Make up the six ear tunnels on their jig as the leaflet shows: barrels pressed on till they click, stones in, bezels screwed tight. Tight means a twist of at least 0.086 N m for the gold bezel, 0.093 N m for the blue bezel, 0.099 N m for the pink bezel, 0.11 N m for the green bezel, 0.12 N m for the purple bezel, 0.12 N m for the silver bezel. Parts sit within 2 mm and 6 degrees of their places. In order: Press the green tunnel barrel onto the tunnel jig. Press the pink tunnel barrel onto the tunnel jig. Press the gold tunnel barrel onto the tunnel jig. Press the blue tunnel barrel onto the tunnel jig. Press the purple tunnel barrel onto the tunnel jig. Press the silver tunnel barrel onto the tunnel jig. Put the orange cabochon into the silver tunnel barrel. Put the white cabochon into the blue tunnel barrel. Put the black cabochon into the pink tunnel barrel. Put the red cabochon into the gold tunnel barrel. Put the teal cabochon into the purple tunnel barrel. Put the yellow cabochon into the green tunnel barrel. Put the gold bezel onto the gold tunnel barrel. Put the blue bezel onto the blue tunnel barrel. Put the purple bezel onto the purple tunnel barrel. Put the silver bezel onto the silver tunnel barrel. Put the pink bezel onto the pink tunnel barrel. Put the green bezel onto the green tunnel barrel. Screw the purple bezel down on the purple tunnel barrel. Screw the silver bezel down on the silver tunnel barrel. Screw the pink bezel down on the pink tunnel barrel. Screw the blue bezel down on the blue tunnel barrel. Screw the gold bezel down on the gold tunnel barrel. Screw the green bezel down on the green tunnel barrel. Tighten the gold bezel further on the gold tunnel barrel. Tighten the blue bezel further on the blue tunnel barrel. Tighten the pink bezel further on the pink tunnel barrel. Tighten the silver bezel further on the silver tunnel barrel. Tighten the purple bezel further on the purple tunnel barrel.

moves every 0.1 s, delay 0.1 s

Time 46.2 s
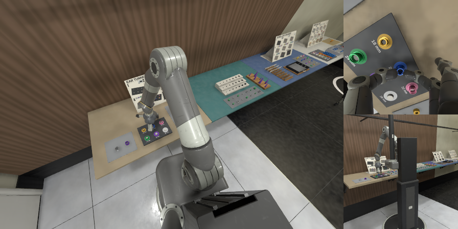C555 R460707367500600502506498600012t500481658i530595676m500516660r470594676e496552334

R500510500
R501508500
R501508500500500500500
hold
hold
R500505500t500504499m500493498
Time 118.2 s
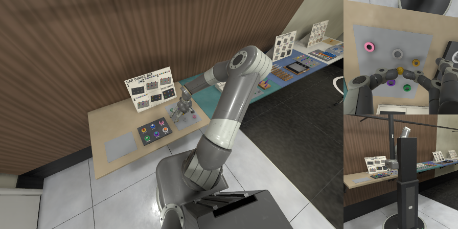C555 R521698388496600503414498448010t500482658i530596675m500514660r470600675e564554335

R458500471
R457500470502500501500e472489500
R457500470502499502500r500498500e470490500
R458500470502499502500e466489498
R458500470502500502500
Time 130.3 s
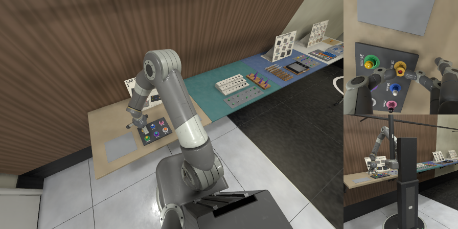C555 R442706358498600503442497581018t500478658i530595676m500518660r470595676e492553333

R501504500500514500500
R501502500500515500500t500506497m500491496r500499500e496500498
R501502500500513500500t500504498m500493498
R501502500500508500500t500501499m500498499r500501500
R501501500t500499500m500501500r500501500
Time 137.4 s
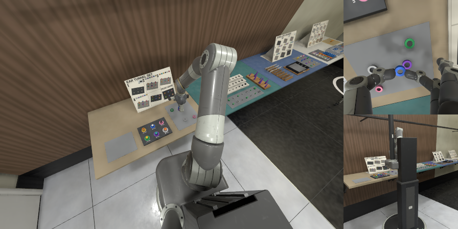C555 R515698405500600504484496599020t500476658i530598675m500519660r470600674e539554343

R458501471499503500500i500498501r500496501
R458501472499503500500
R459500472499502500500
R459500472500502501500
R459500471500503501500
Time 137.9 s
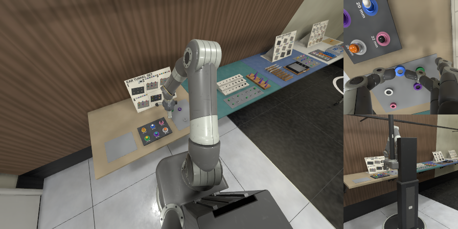C555 R492698390500600503489497599020t500476658i530596676m500519660r470595676e524549339

R459500471500503500500
R459500472500502500500
R459500473500502500500e475498491
R461501473499502500500
R465502475499502500500
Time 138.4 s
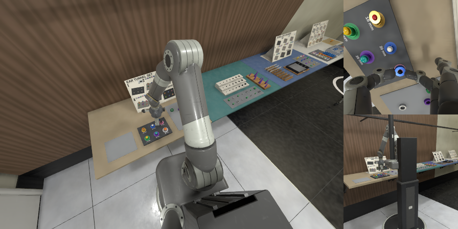C555 R469699374500600504494496600020t500476658i530596676m500519660r470595676e508547333

R473506482500502501500
R482508488
R494509494
R501508499500500500500
R503505501
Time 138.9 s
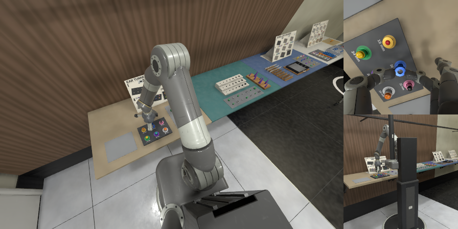C555 R459702366500600503497497600020t500476658i530596676m500519660r470595676e498548331

R502503501
hold
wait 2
R501500500
R502501501
R502503501
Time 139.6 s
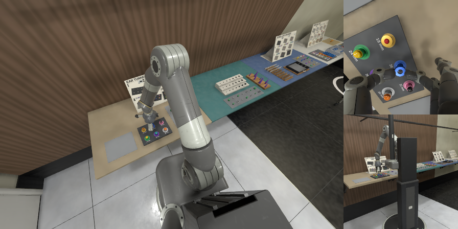C555 R459704367500600503497497600020t500476658i530596676m500519660r470595676e498549332

R501504501
R500505500500502500500
R500505500500505500500
R500504500500509500500
R500504500500513500500
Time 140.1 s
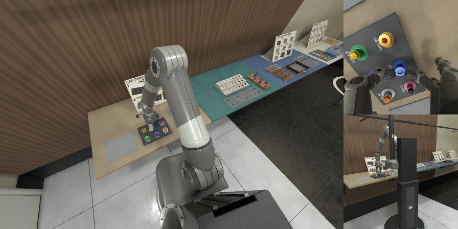C555 R460706367500600503500497600020t500476658i530596676m500519660r470595676e497551333

R501502500501515500500
R501502500500513500500t500504499i500499500m500494497r500500501
R501502500500508500500t500501500m500498499r500500501
R501501500t500499500i500501500m500501500r500499500
Rt500498500i500501500m500502500r500499500
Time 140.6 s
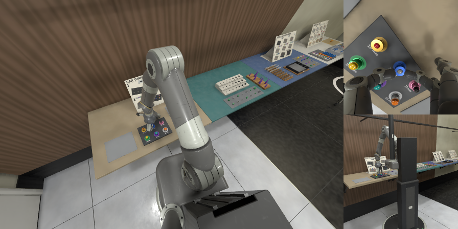C555 R460707367501600503523497597019t500476658i530595676m500519660r470596676e494551332

Rt500496500m500504500
Rt500493500i500506497m500509500r500508496
Rt500495500i500516491r500519490
Rt500498500i500521487m500505500r500520489
Ri500519487r500519488
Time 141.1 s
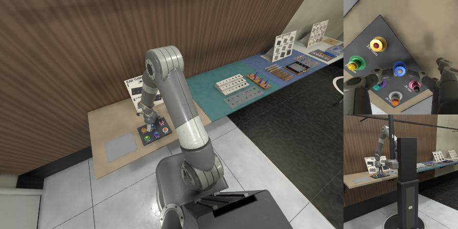C555 R460707367501600504523496597032t500471658i530602673m500526660r470602673e494551332

R500500500i500512491r500513490
Ri500509493r500509493
hold
Ri500503497r500504496
Ri500502498r500502498
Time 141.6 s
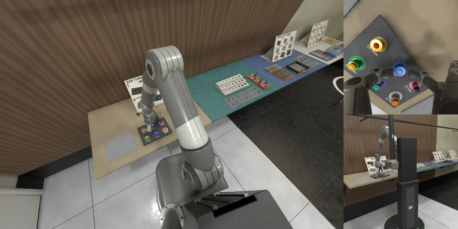C555 R460707367501600504523496597034t500470657i530623659m500527660r470622659e494551332

hold
Ri500504496
R500497500
R500493500
R500489500i500504496
R502485501t500498500i500503497m500502500
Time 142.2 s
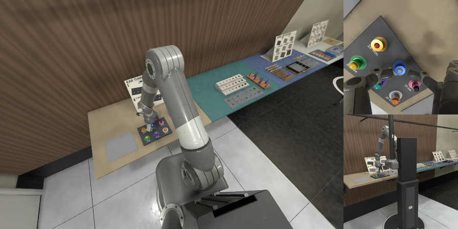C555 R460705367501600504523496597034t500470657i530622660m500527660r470624657e494550331

R511485508500503500500
R521487517500507500500m500502500
R532492525499511500500
R538497531499513500500
R541499533500514500500i500503497e524504514
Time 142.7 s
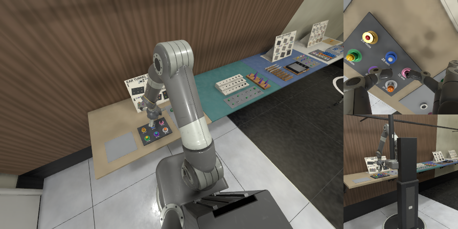C555 R469698374501600504533496594037t500469657i530621660m500529660r470624657e502546330

R542500534500514500500
R542500534500514500500
R541500533500514500500i500503497
R541500533501515500500
R542500532501515500500
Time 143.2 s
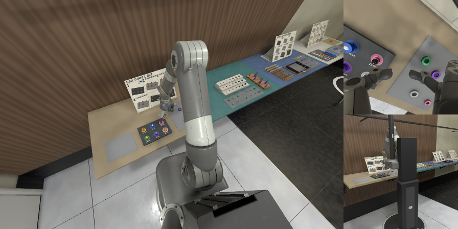C555 R492698393502600502557497582038t500469657i530620661m500529660r470624657e514549338

R541500533500514500500i500503497
R540502533500513499500
R535508529501512499500i500503497
R529514523501510500500i500507494
R518517514501506500500
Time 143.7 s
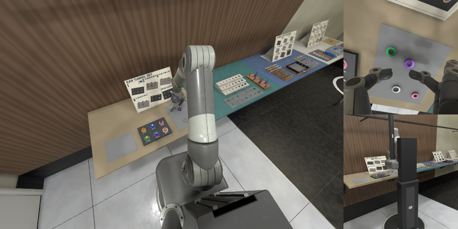C555 R514700410503600502577497564038t500468657i530617663m500529660r470624657e523556345

R507517505
R501512500
R501507498e504504502
R502503498500500500500e504501501
Re501500500
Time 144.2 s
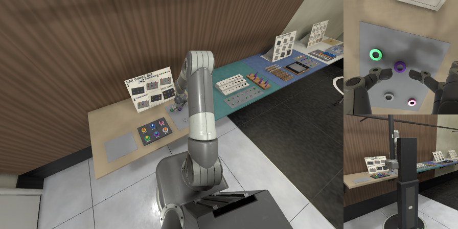C555 R519707414503600502580496560038t500468657i530625657m500529660r470624657e526562350

hold
hold
R499504500
R498510500
R498512500
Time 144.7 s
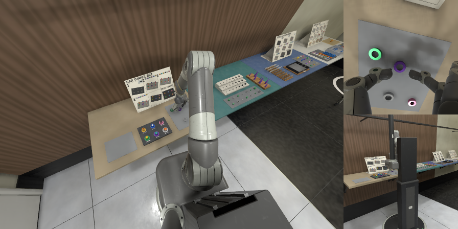C555 R519708414503600502580496560038t500468657i530625657m500529660r470624657e526563350

R499511500t500504501m500496500
R500507500t500505501m500495500
R500503500t500505500m500495500
Rt500504500m500495500
Rm500495500
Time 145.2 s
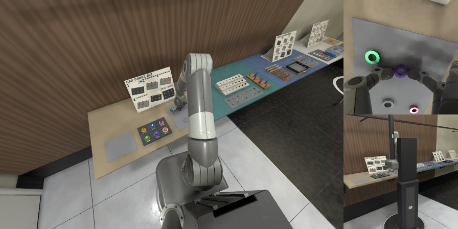C555 R519713414503600502580497560030t500472658i530625657m500525660r470624657e525566352

Rt500502500m500499500
Rt500499499i500499500m500498499
Rt500501498i500497503m500495497r500495504
Ri500495504r500493506
R500499500t500503499i500492506m500495498r500493506
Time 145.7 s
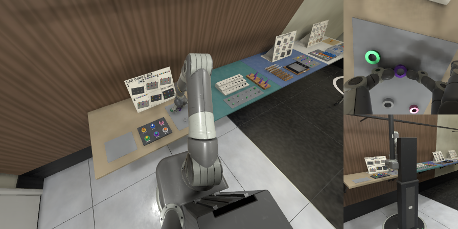C555 R519713414503600502580496560026t500473658i530623658m500523659r470622659e525566352

R500496500i500493505r500492506
R500490500i500498501r500493505
R498477497500501500500t500504499i500502499m500494499r500493505
R494468492500503500500t500504498i500502499m500493498r500492505
R485471480500507500500t500505498i500500499m500492497r500492505
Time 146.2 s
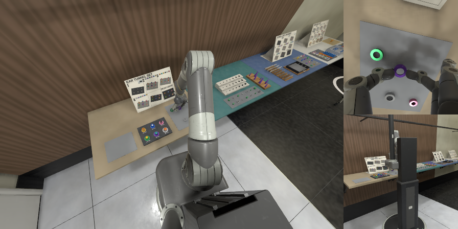C555 R518706412503600502581496559025t500474658i530612668m500522660r470612667e525562349

R476480470500511500500i500497502r500492505
R471490464500513500500i500497502r500492505
R469497462499513500500r500492504
R470500461499513500500
R470500462499514500500
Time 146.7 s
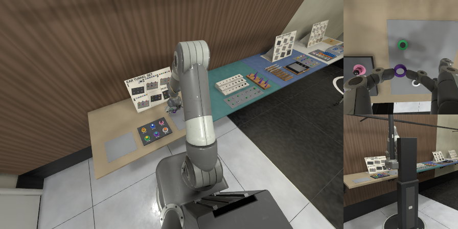C555 R504698395503600502592496539025t500474658i530606671m500522660r470599674e515549338

R470500462499514500500i500502499m500492497r500497501e478490483
R469500461499513500500e478490482
R469500461500513500500e476491480
R470500461500513499500e476492480
R469500461499513500500e477494479
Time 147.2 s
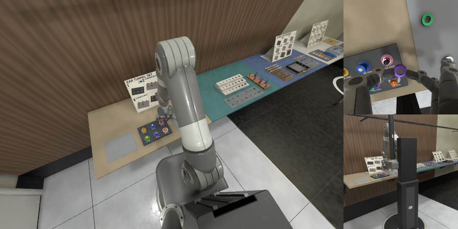C555 R487699373503600501599497513025t500474658i530608670m500522660r470595676e502544328

R470500462499513500500e477495478
R471501463500513500500e478496479
R474502467500512500500
R480506475499509500500
R488509484499505500500
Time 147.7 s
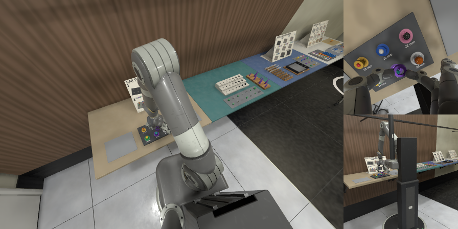C554 R471699353504600500599496489025t500474658i530608670m500522660r470595676e489541316

R494509491500502500500
R498507494
R500505496
R501504499500500501500
R501502500
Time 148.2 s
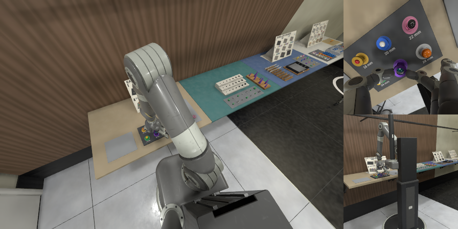C555 R468703349504600500599496485025t500474658i530608670m500522660r470595676e484543315

hold
hold
R500502499
R501504499
R501506500500502500500
R501506500500505500500
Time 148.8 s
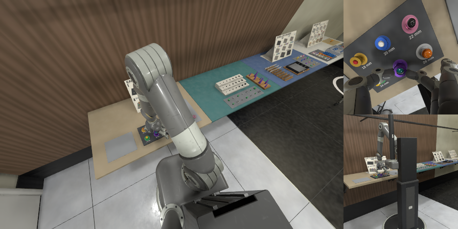C555 R469705349503600500599497485025t500474658i530608670m500522660r470595676e484544316

R500504500500509500500
R500503500500513500500
R500502500500515500500
R500501500500513500500t500504498m500493497
R501501500500507500500t500501499m500498499
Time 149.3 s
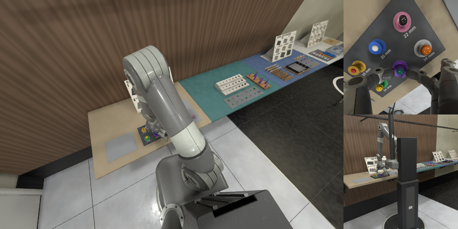C555 R469707349503600499594497466025t500474658i530608670m500522660r470595676e482546317

Rt500499500m500501500
Rt500498500m500503500
Rt500496500m500504500
R500500500t500495500m500505500
Rt500493500i500508494m500507500r500514493
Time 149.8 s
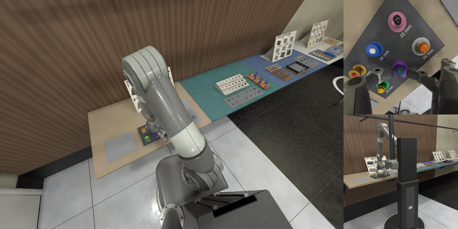C555 R469707349503600499592497460029t500472658i530608670m500524660r470595676e482546316

Rt500497500i500512491r500520489
Ri500512490r500520488
Ri500509493r500515489
Ri500505496r500511491
hold
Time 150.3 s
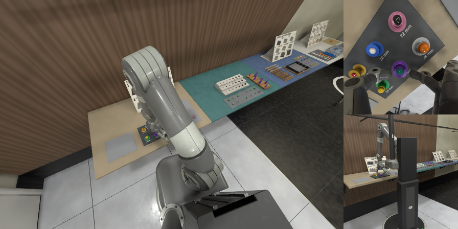C555 R469707349503600499592497461040t500467658i530618663m500530660r470616664e482546316

Ri500505496r500505496
hold
hold
R500497500
R500493500i500502498
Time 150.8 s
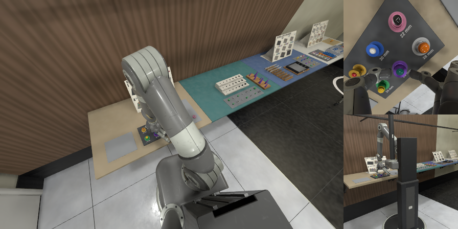C555 R469707349503600499592497461040t500467658i530623659m500531660r470625657e482546316

R500489500
R502486501
R511485506i500503497
R522487512
R533492520500499500500
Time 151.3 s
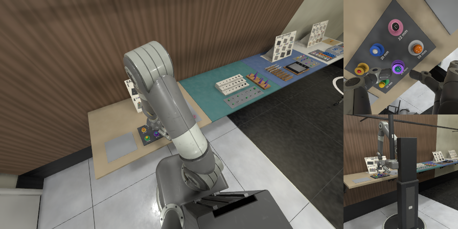C555 R472700351503600499592497461040t500467658i530622659m500531660r470625657e486541313

R541497525500498500500
R543499526e527500520
R544499526500499499500e527501519
R544500526500498499500e526502517
R543500526500498500500e525503517
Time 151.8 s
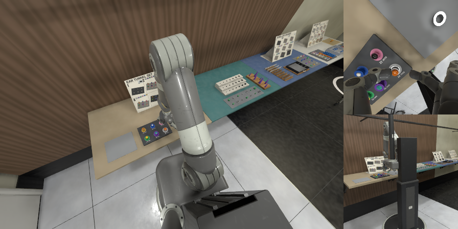C555 R495698364503600499593496464040t500467658i530622659m500531660r470625657e499540321

R543500526500498500500e524504516
R544500526e524505515
R544501525500499500500e525506515
R542502525500498500500e524508515
R536509522e521512517
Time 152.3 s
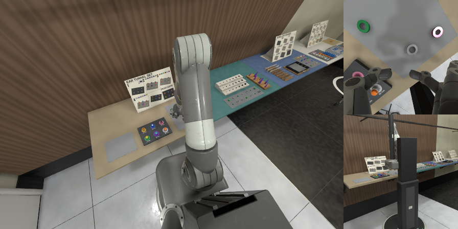C555 R519699379503600499594497467040t500467658i530622659m500531660r470625657e514543330

R529515517500499499500
R517517510
R506516504501500500500
R501511499
R500506498
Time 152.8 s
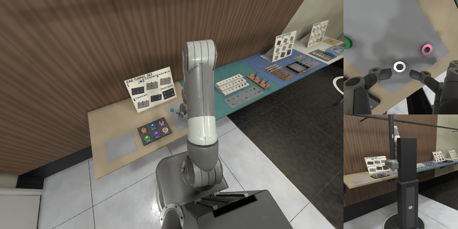C555 R530706385503600498595497468040t500467658i530622659m500531660r470625657e522550339

R499503498
hold
hold
hold
R500504500
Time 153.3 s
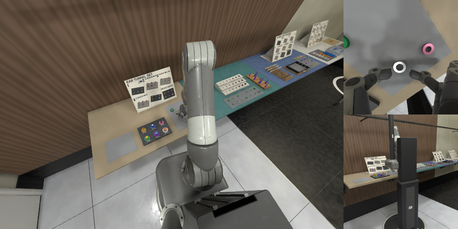C555 R530708384503600499595497468040t500467658i530622659m500531660r470625657e521551340

R499509500
R499512500
R499512500t500505500i500502498m500495500
R500508501
Rt500505500m500495500
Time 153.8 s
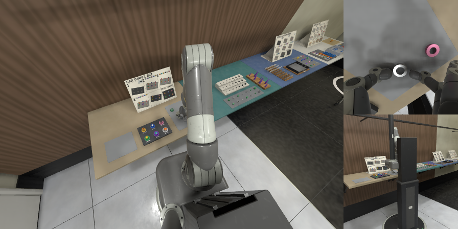C555 R530713384503600499595496468036t500469658i530622660m500529660r470625657e521554343

R500500500t500504500i500503497m500495500
Rm500495500
Rt500498500m500499500
Rt500499499i500503497m500497498r500499501
Rt500501498i500500499m500495497r500496503
Ri500498501r500494505
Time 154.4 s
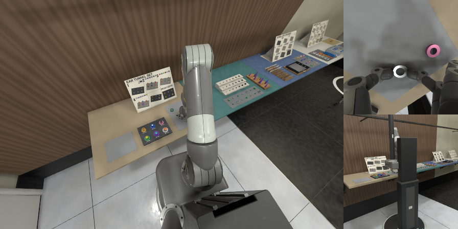C555 R530713384503600499595497468029t500471658i530620661m500524660r470624657e521554343

R500499500t500503499i500498502m500495499r500494505
R500495500i500499500r500492506
R499489499i500501499r500492506
R496477497t500504499i500499500m500494498r500493505
R491468494t500505498i500500499m500493497r500492505
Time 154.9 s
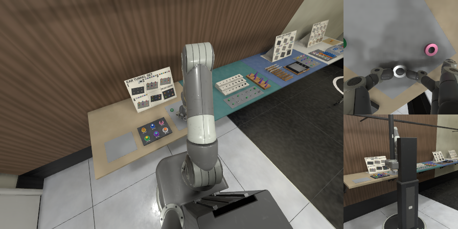C555 R529709384503600499595497468028t500472658i530612667m500522660r470613666e521553342

R478471486t500506498i500499500m500492497r500492505
R465481479i500501499r500492505
R458491476i500502499r500492505
R456498475i500503498m500491496r500493504e477493485
R457500474e477495486
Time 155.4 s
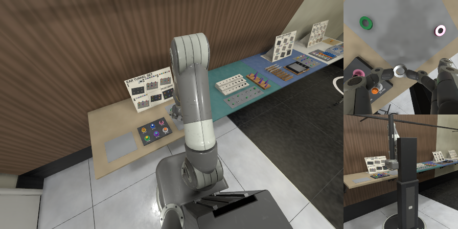C555 R513698374503600499595497468027t500472658i530606672m500523660r470602673e512542329

R458500474e475496485
R458501475i500502499r500497501e476498486
R462503477e478500488
R472506483e483502494
R482508489r500497501e488504500
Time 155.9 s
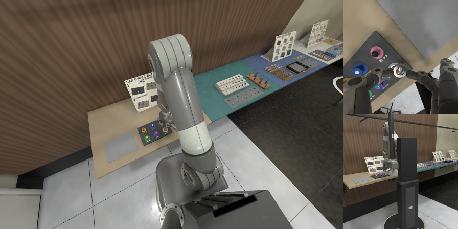C555 R491699361504600499595496468027t500472658i530607671m500523660r470597675e499540321

R491509493e493505503
R496508495e497505504
R499505497
R500503499
hold
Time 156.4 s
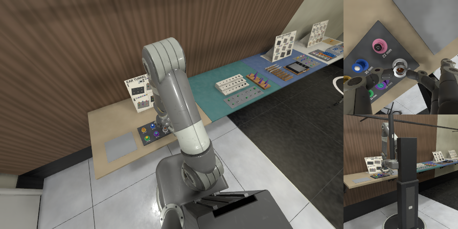C555 R487703358503600499595496468027t500472658i530608670m500523660r470594676e494543322

R500500500
hold
hold
R500503499
R500506498
R500507499500502500500
